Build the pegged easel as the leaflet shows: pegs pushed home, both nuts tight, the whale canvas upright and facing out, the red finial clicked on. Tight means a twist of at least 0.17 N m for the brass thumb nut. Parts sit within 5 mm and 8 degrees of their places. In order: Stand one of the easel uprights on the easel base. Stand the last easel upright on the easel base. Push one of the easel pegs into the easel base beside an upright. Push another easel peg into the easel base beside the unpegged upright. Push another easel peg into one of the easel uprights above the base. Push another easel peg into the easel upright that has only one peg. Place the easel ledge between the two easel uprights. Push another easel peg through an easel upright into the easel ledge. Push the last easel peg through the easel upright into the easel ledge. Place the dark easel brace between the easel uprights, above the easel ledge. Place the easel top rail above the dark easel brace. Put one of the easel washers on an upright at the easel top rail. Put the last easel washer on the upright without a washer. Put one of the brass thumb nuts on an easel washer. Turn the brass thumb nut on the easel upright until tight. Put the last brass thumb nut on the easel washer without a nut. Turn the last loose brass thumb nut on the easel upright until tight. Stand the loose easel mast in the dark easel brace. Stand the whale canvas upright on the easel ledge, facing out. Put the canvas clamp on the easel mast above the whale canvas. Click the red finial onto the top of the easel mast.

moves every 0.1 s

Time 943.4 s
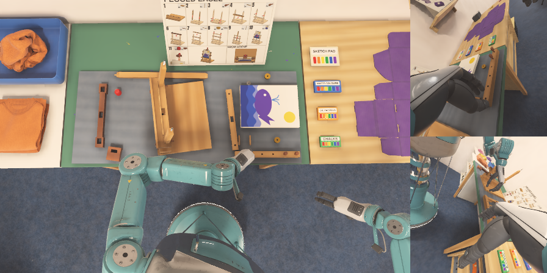C579 R612752235500600500414500551096t515488623i521606624m504606625e634700156 L533760275499600500427499431022t516472625i524435626m507434626e444727264

hold
hold
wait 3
L499499501
hold
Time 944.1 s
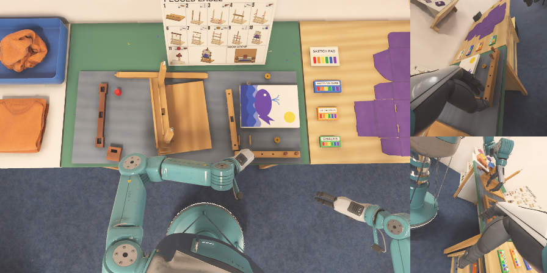C579 R612752235500600500414500551096t515488623i521606624m504606625e634700156 L533759275500600500428499431022t516472625i524435626m507434626e444727264

hold
hold
B502496500
B507484500
B513471499
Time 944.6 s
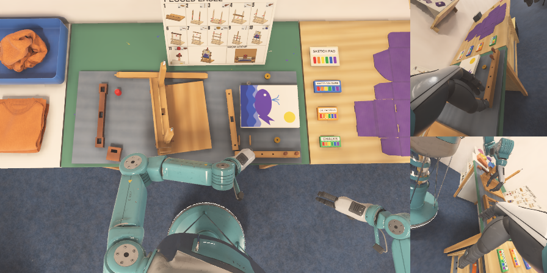C579 R614752235500600500414500551096t515488623i521606624m504606625e637700156 L535759275500600500428500431022t516472625i524435626m507434626e447727265

B516463499
B516464499
B511475499
L498500500 B505490499
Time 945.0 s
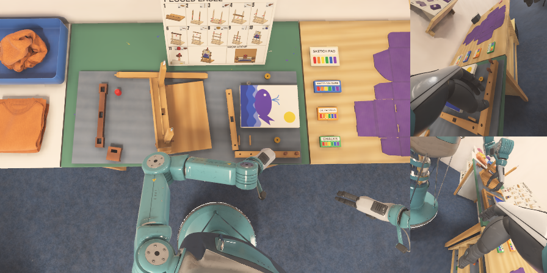C579 R631752236500600500414500551096t515488623i521606624m504606625e653700156 L551759276499600500427499431022t516472625i524435626m507434626e463727265

hold
hold
hold
hold
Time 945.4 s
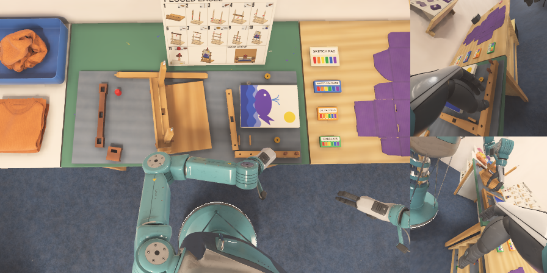C579 R631752236500600500414500551096t515488623i521606624m504606625e653700156 L552759276500600500427499431022t516472625i524435626m507434626e463727265

hold
hold
L511500504
L523500509
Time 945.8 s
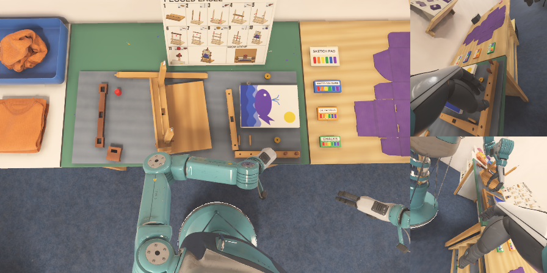C579 R631752236500600500414500551096t515488623i521606624m504606625e653700156 L553760277500600500427499431022t516472625i524435626m507434626e464727266

L534499512
L539500513500499499500
L542504512501498499500
L540507511501498499500
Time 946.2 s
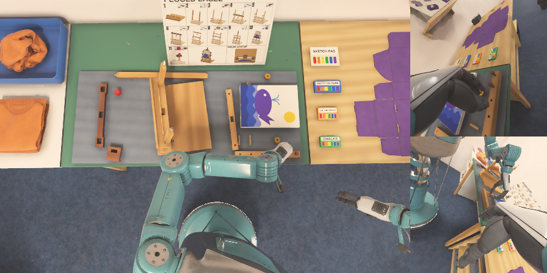C579 R631752236500600500414500551096t515488623i521606624m504606625e653700156 L569760282500600499428499430022t516472625i524435626m507434626e479725266

L531511508
L521512506501499500500
L510508503
L503503501
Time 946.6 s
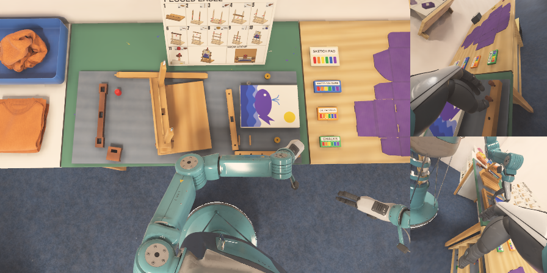C579 R631752236500600500414500551096t515488623i521606624m504606625e653700156 L578764284499600500429499429022t516472625i524435626m507434626e489725264

L500501500500500499500
hold
hold
L500506501500499500500
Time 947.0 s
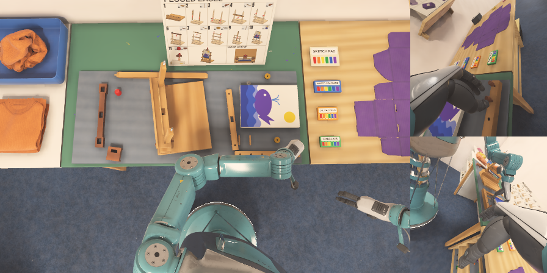C579 R631752236500600500414500551096t515488623i521606624m504606625e653700156 L579765284500600500429500429022t516472625i524435626m507434626e488725264

L500513501
L500516500
L500514500
L500509500
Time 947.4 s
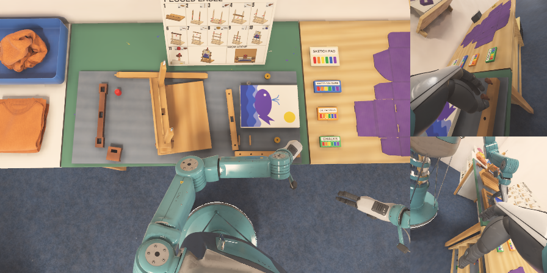C579 R631752236500600500414500551096t515488623i521606624m504606625e653700156 L579770285500600500430500429022t516472625i524435626m507434626e488727262

hold
L500500500
Lt500496500i500504500m500503500
Lt500493500i500506500m500506500
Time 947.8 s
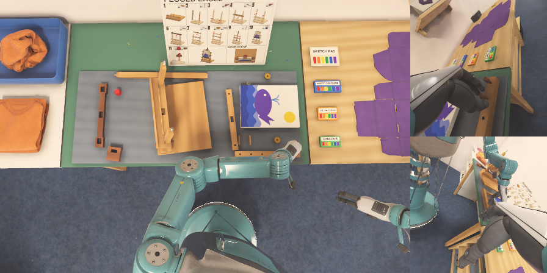C579 R631752236500600500414500551096t515488623i521606624m504606625e653700156 L579771285500600500430500429019t516470625i524437626m507436626e488728262

Li500506500
Lt500494500i500506500m500506500
Lt499494500i500506500m500506500
Li500507500m500506500
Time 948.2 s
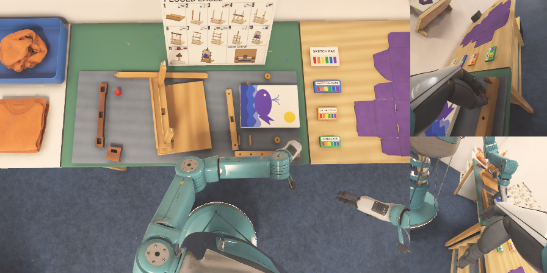C579 R631752236500600500414500551096t515488623i521606624m504606625e653700156 L579771285500600500430500429008t515465626i524443626m507442626e488728262

Lt500496498i499502499m500502499
Lt501491497i499503498m499503498
Lt502487495i499504498m499504497
Li499505498
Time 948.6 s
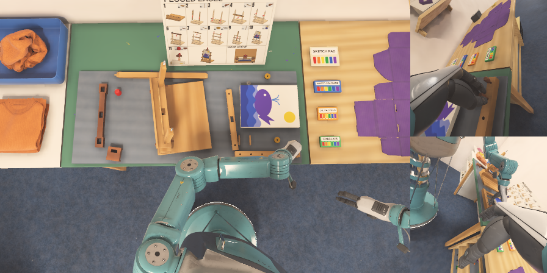C579 R631752236500600500414500551096t515488623i521606624m504606625e653700156 L579771285500600500430500429005t515463625i524443626m506443626e488728262

Lm500505497
Li498506497
Lt501490497
hold
